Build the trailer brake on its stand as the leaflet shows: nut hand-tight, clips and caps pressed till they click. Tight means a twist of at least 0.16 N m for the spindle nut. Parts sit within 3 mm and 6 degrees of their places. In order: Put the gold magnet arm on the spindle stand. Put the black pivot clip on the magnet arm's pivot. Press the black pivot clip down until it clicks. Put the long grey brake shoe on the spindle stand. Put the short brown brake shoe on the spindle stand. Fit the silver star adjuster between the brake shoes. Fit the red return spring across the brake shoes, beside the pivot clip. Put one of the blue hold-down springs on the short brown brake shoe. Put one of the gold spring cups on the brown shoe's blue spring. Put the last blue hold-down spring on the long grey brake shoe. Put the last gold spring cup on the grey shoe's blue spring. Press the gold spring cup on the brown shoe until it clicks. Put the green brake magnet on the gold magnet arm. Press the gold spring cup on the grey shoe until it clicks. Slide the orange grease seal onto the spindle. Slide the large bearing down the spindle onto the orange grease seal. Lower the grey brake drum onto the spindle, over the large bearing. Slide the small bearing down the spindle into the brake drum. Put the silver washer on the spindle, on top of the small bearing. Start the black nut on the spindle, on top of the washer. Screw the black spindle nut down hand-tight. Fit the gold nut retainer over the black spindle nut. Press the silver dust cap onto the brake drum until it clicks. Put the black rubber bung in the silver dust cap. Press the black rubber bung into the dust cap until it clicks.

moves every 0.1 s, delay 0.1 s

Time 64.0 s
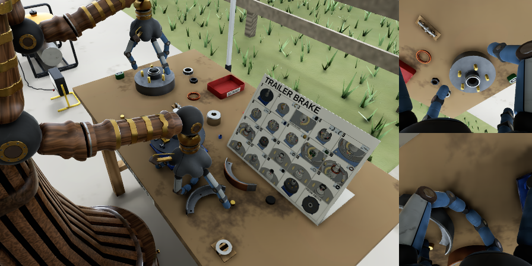C541 R492699408500600500558500581009t500486662i640500663m500515662r361500663e409596356 L448650532501600500419501441113t500566679i646500658m500434679r356500659e364598473

hold
Rt500503498i492500506r508500505
Ri492500506r508500505
hold
Rr508500505
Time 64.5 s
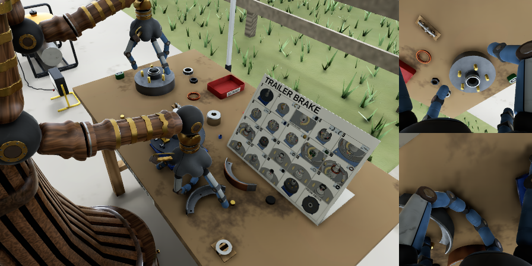C541 R493699408500600500558500581009t500486662i637500666m500515662r366500666e409596356 L448650532501600500419501441113t500566679i646500658m500434679r356500659e364598473

hold
hold
R500498500
R500496500
R500494500i495500503m499494497r508500505
R499492500r508500504
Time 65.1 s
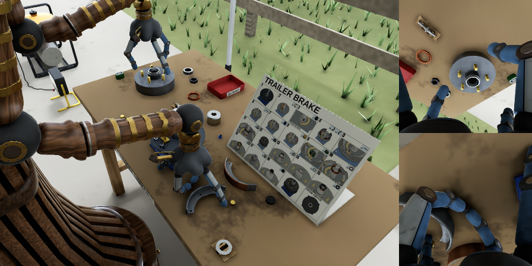C541 R493697408500600500558500581009t500486662i631500670m500515662r372500670e409596356 L448650532501600500419501441113t500566679i646500658m500434679r356500659e364598473

R499488499r508500504
R500484499i496500502m500494496r507500504
R500479500i495500503r505500503
R499476500
R500475500i496500502r502500501
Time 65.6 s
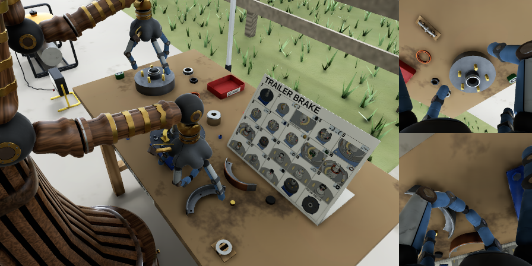C541 R493688408501600500558500581009t500486662i625500673m500515663r383500676e407595354 L448650532501600500419501441113t500566679i646500658m500434679r356500659e364598473

R500475499
R500475499
R499477500i497500501
R499486500
Ri497500501m501494496
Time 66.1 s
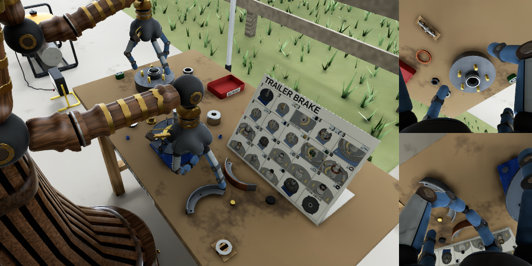C541 R493674408501600500558500581009t500486662i620500675m500515662r384500677e405595353 L448650532501600500419501441113t500566679i646500658m500434679r356500659e364598473

Ri496500501
hold
Ri502500499r498500499
hold
Ri504500498
Rr498500499
Ri502500499r498500499
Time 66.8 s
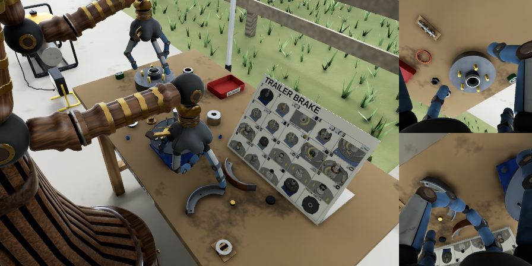C541 R493674408500600500558500581009t500486662i619500675m500515662r382500676e405595353 L448650532501600500419501441113t500566679i646500658m500434679r356500659e364598473

Ri503500498
Rr498500499
Ri503500498
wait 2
R500498501500498500500
R500494504500496500500
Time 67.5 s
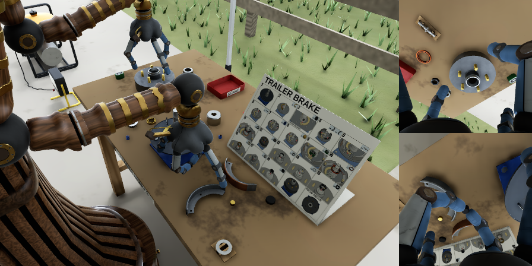C541 R493674408500600500558500581009t500486662i623500673m500515662r380500675e405595353 L448650532501600500419501441113t500566679i646500658m500434679r356500659e364598473

R501490507500492500500
R502486509500489500500
R503482511500486500500
R503480513500483500500
R503478515500483500500
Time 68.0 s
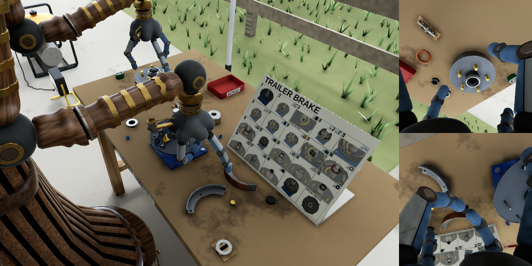C541 R494666413500600500540500592009t500486662i623500673m500515662r380500675e408595353 L448650532501600500419501441113t500566679i646500658m500434679r356500659e364598473

R503478515500483501500
R502480514500483501500
R502483515500482500500
R500487515500482500500
R498491515500483500500
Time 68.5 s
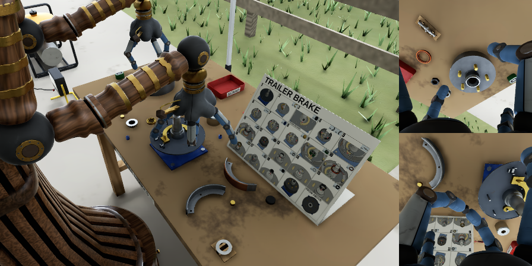C541 R496655422500600500507500600009t500486662i623500672m500515662r380500675e415597356 L448650532501600500419501441113t500566679i646500658m500434679r356500659e364598473

R497495515500483500500
R496498516500483501500
R496498517500483501500
R496499517500483500500
R496499516500483500500
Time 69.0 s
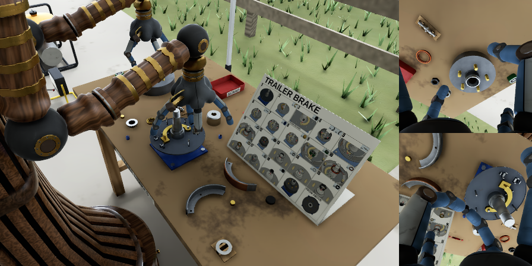C541 R495652431499600500474500597009t500486662i623500672m500515662r380500675e420598360 L448650532501600500419501441113t500566679i646500658m500434679r356500659e364598473

R496498516500483500500
R496498516501483500500
R496498516501483500500
R495498516500483500500
R495499516500482500500
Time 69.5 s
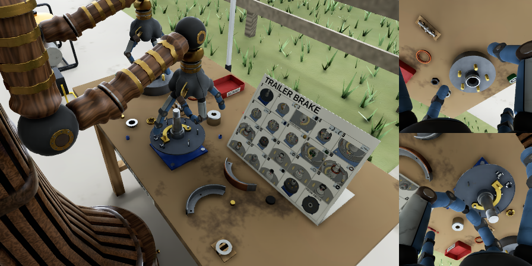C541 R493651441500600500444500583009t500486662i623500672m500515662r380500675e424598364 L448650532501600500419501441113t500566679i646500658m500434679r356500659e364598473

R496499516500482500500
R496498516500483500500
R496499516500483500500
R496499516500483500500
R496498517500483500500
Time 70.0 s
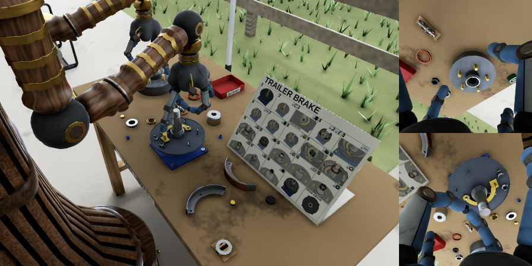C541 R492651450500600499419500559009t500486662i623500672m500515662r380500675e428599369 L448650532501600500419501441113t500566679i646500658m500434679r356500659e364598473

R495499516500483500500
R496502515500484500500
R497506513501486500500
R497514510501489500500
R498521507500493500500
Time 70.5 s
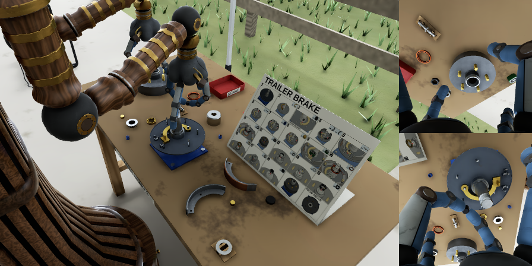C541 R490652459500600499405500533009t500486662i623500672m500515662r380500675e432598375 L448650532501600500419501441113t500566679i646500658m500434679r356500659e364598473

R499529503500497500500
R499534501501499500500
R498533499
R498527498
R499520498
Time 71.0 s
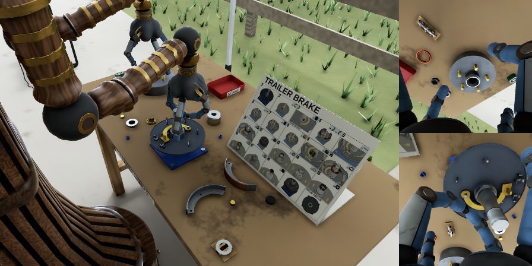C541 R490668460499600498404500528009t500486662i623500672m500515662r380500675e432598375 L448650532501600500419501441113t500566679i646500658m500434679r356500659e364598473

R499513499
R500506500
R499502499
hold
hold
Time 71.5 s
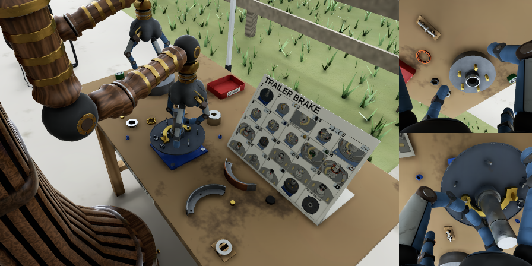C541 R490673460499600499404500528009t500486662i623500672m500515662r380500675e431598375 L448650532501600500419501441113t500566679i646500658m500434679r356500659e364598473

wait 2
R500501500500499500500i503500498r498500499
Ri504500498
Ri504500498
R499500499i504500498r498500499
hold
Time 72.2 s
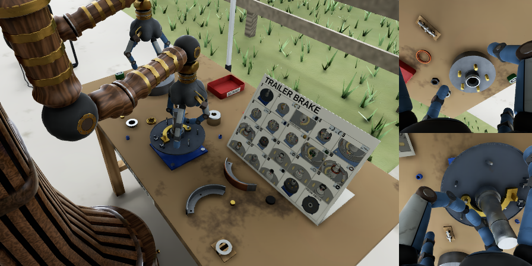C541 R490673460499600499404500527009t500486662i628500670m500515662r378500674e431598375 L448650532501600500419501441113t500566679i646500658m500434679r356500659e364598473

hold
Ri502500499r498500499
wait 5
R499500499
hold
hold
hold
R499502499
R499505499
R500506499
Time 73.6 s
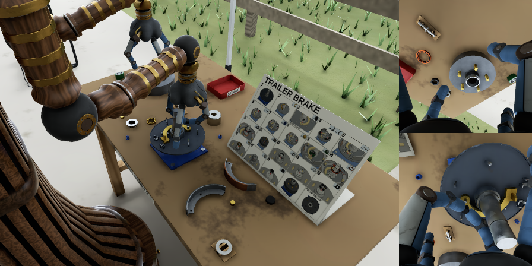C541 R490673460499600499404500527009t500486662i630500669m500515662r376500673e431598375 L448650532501600500419501441113t500566679i646500658m500434679r356500659e364598473

R500506499
R500506499
R499506499
R499506499
R499505499
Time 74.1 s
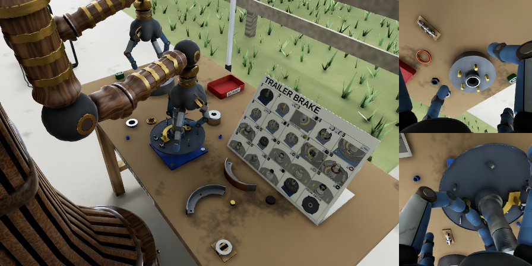C541 R490676460499600499404500527009t500486662i630500669m500515662r376500673e431598375 L448650532501600500419501441113t500566679i646500658m500434679r356500659e364598473

hold
R500502500
R500502500
R500502499
R499502499
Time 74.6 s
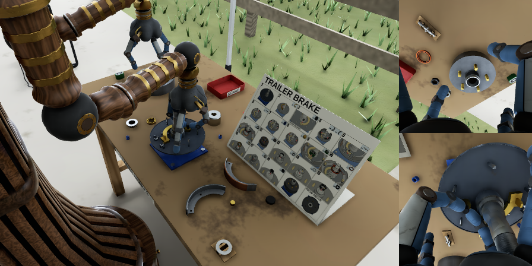C541 R490678460499600499404500527009t500486662i630500669m500515662r376500673e431598375 L448650532501600500419501441113t500566679i646500658m500434679r356500659e364598473

R499502499
R499502499
R499502499
R499503499
hold
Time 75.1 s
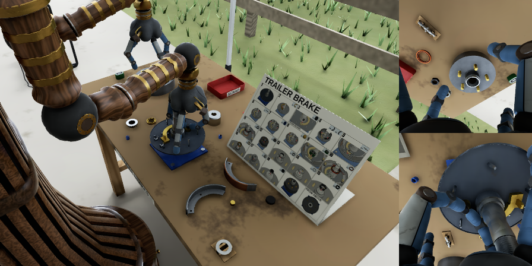C541 R490678460499600499404500527009t500486662i630500669m500515662r376500673e431598375 L448650532501600500419501441113t500566679i646500658m500434679r356500659e364598473

R499502500
hold
hold
R500501499
hold
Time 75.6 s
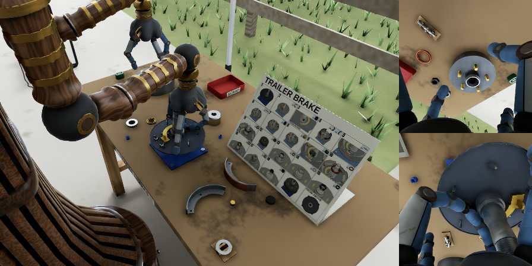C541 R490679460499600499404500527009t500486662i630500669m500515662r376500673e431598375 L448650532501600500419501441113t500566679i646500658m500434679r356500659e364598473

Rt500503498i501500499m500495497r499500499
Rt500501499m500498499
Rt500499500i500500501m500501500r501500500
Rt500499500i500500501m500501500r500500501
Rt500498500m500502500
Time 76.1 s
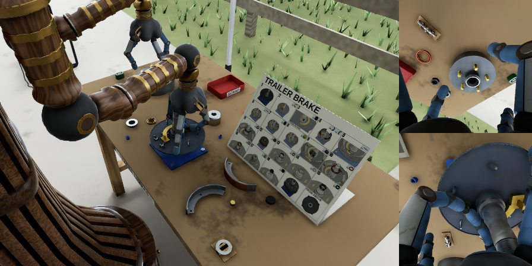C541 R490679460499600499404500527011t500485663i632500668m500516663r376500672e432598375 L448650532501600500419501441113t500566679i646500658m500434679r356500659e364598473

Rt500497500i499500500m500502500
Rt500497500m500503500r501500500
Ri504500497r495500496
Rt500499500i510500493r487500491
Rt500499500i511500492r484500490
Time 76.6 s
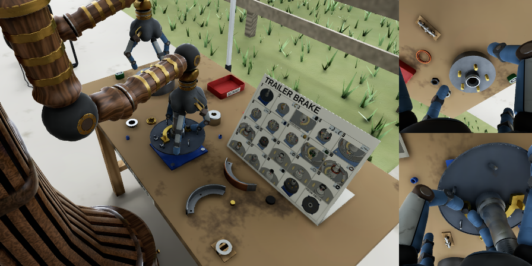C541 R490679460499600499404500527018t500481663i633500667m500519663r373500671e431598375 L448650532501600500419501441113t500566679i646500658m500434679r356500659e364598473

Ri510500493r488500491
R499497499i507500495r491500493
R499494499r494500495
R499492499i501500499
R500492499i501500499
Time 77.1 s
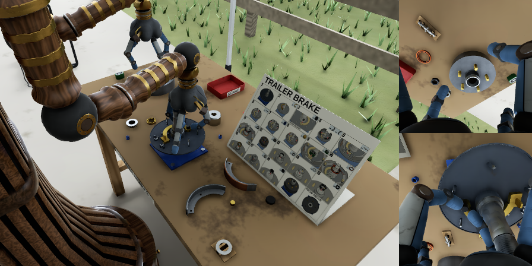C541 R490677459499600499404500527019t500480663i645500659m500519663r355500658e431598375 L448650532501600500419501441113t500566679i646500658m500434679r356500659e364598473

R500495500
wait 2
Rr499500499
Rt500502500m500498500
Rt500505500m500495500
hold
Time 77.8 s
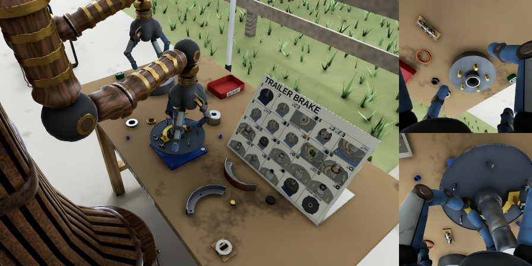C541 R490675460499600499404500527019t500481663i644500659m500519663r354500658e431598375 L448650532501600500419501441113t500566679i646500658m500434679r356500659e364598473

Rt500505500m500495500
Rt500505500m500495500
Rt500505500m500495500
Rt500505500m500494499
Rt500505500m500494499
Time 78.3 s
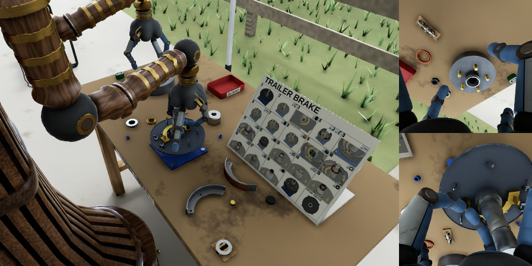C541 R490675460499600499404500527003t500489663i644500659m500512663r354500657e431598375 L448650532501600500419501441113t500566679i646500658m500434679r356500659e364598473

Rt500501499i501500499m500497498r501500501
Rt500506495i499500501m500489492r505500504
Rt500512490i495500504m500481484r507500506
Rt500516487i492500506m500477479r508500506
Ri491500507r508500506
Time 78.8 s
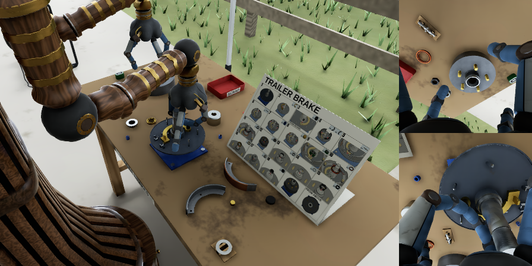C541 R490675460499600499404500527000t500493662i641500662m500507662r359500662e431598375 L448650532501600500419501441113t500566679i646500658m500434679r356500659e364598473

Ri492500506r508500506
R499501499i492500505r508500505
R499502499i492500505r508500505
R499503499i493500504r508500505
Ri492500505r508500505
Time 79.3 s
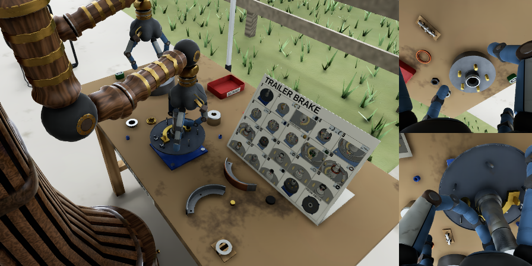C541 R490676459499600499404500527000t500494662i628500671m500507662r371500670e431598374 L448650532501600500419501441113t500566679i646500658m500434679r356500659e364598473

R500502500r509500505
R500502500i495500502r508500504
R499502500i498500501r506500503
R499502500i498500500r504500502
R499503499i497500501
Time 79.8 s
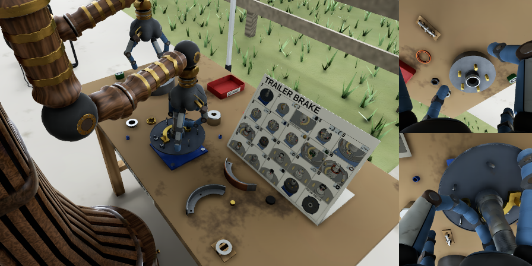C541 R490677460499600499404500527000t500494662i620500675m500507662r383500676e431598375 L448650532501600500419501441113t500566679i646500658m500434679r356500659e364598473

hold
R499503499i497500501
hold
R500503499t500514488
R500504499
R500505499
hold
R500506499
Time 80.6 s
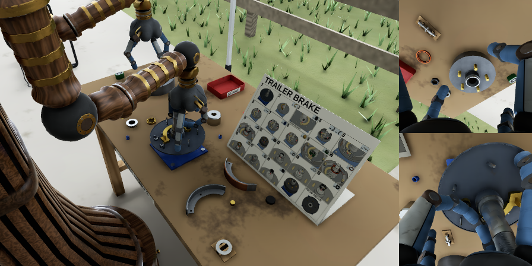C541 R490677460499600499404500527000t500494662i615500677m500507662r384500677e431598375 L448650532501600500419501441113t500566679i646500658m500434679r356500659e364598473

R500507499
hold
R500508499
R499509499
R499510499
R500501500
hold
Rm499478481
R499501499
hold
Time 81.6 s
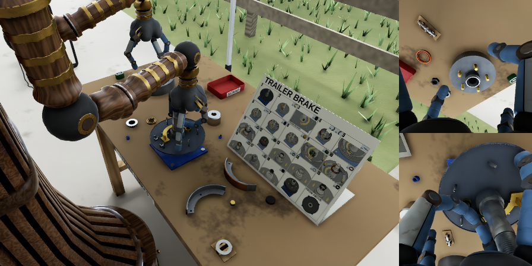C541 R490677460499600499404500527000t500494661i615500677m501507661r384500677e432599375 L448650532501600500419501441113t500566679i646500658m500434679r356500659e364598473

hold
R499496499t500513489
R499490498t500509492i508500496m500484487r493500496
R499482499t500500498i517500491m500496496r483500491
R499476499t500494501i523500486m500505501r478500487
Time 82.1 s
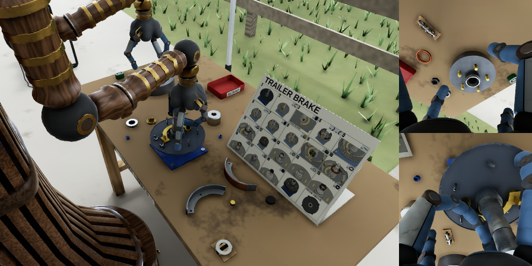C541 R490675460499600499404500527000t500494661i617500676m500507661r383500676e431598374 L448650532501600500419501441113t500566679i646500658m500434679r356500659e364598473

R500469499i518500489m500506501r481500487
R501464497i513500490r488500491
R502466491t500498501i508500493r491500492
R504471485499499500500i504500496
R506477477499498500500i503500497r498500498
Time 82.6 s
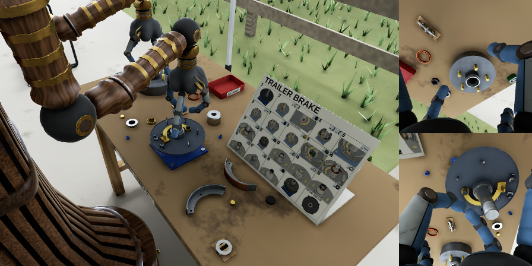C541 R490658458500600499404500527005t500488662i641500662m500512662r356500659e431598373 L448650532501600500419501441113t500566679i646500658m500434679r356500659e364598473

R508483470500497501500i503500497r495500496
R511488465500497501500
R512492463500497500500i503500497r498500498
R511494466i503500497
R508496471499498500500
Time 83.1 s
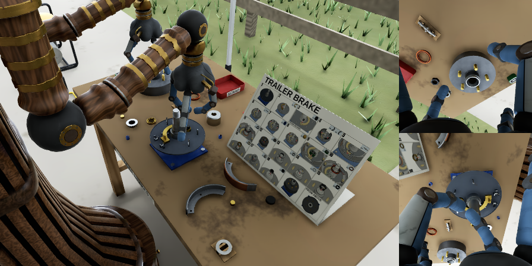C541 R495648442500600500402500522006t500487663i638500664m500513662r353500657e427598366 L448650532501600500419501441113t500566679i646500658m500434679r356500659e364598473

R506497480499498500500i505500496
R503499488i506500495
R501500494i505500496
R500500498i505500496
Ri505500496
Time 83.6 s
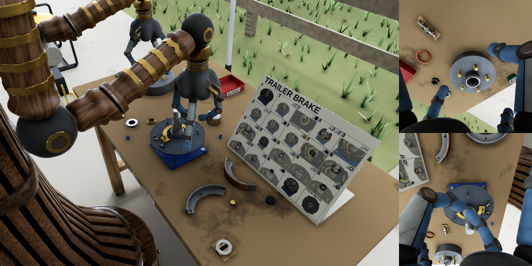C541 R498646432499600500402500520006t500487663i640500663m500513662r354500657e424598363 L448650532501600500419501441113t500566679i646500658m500434679r356500659e364598473

Ri505500496
Rm500501501
Rt500488508i497500502m500512509r505500504
Rt500462518i485500510m500542520r516500512
Rt500435519i475500515m500570519r528500517
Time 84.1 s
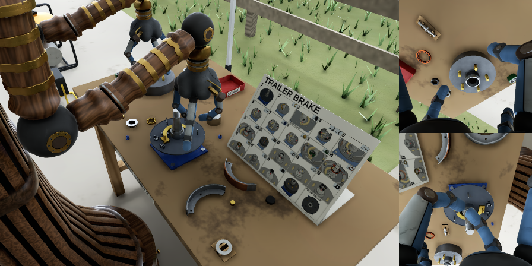C541 R498646432500600499402500520012t500484665i643500660m500515665r355500658e424598363 L448650532501600500419501441113t500566679i646500658m500434679r356500659e364598473

Rt500426508i480500511m499579507r530500516
Rt500447499i481500508m499557497
Rt500468495m500531494r510500505
Ri494500502
hold
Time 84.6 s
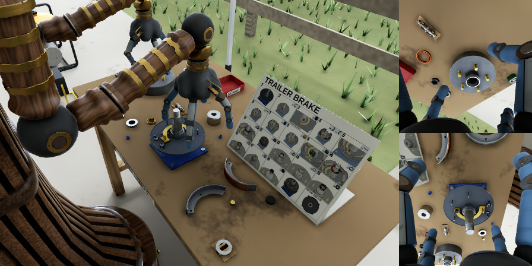C541 R498646432500600499402500520190t500396681i612500678m500605680r389500678e424598363 L448650532501600500419501441113t500566679i646500658m500434679r356500659e364598473

R499501499t500506499i497500500m500499499r504500500
R499501496t500513500i492500500m500492500r509500500
R499502493i489500500m500489500r511500500
R500503489501499499500t500508500i489500500m500489500r511500500
R500505484t500505499i490500499m500490499r511500499
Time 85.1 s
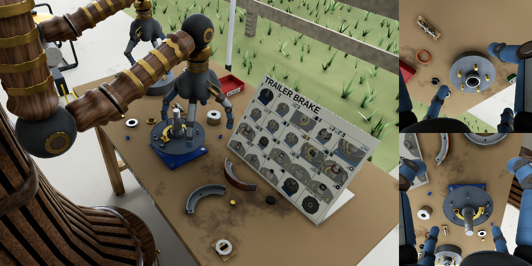C541 R498647431500600499402500520180t500402679i602500679m500601679r399500679e424598362 L448650532501600500419501441113t500566679i646500658m500434679r356500659e364598473

R500506479500499500500t500504499i490500499m500490499r511500499
R500506476t500504500i489500500m500489500r511500500
R500506475t500506500i488500500m500488500r513500500
R500506475t500508500i487500500m500487500r513500500
R500506474500499500500t500508500i488500500m500488500r512500500
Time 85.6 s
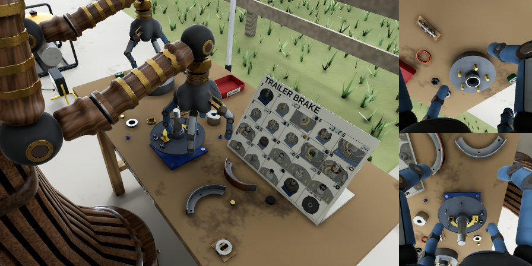C541 R499649420500600500402500518155t500410679i585500679m500584679r416500679e419597356 L448650532501600500419501441113t500566679i646500658m500434679r356500659e364598473

R500506475t500508500i488500500m500488500r512500500
R500507475t500509500i488500500m500488500r512500500
R500507476500499499500t500509500i488500500m500488500r512500500
R500509478t500510500i488500500m500488500r512500500
R500511482t500510500i488500500m500488500r512500500
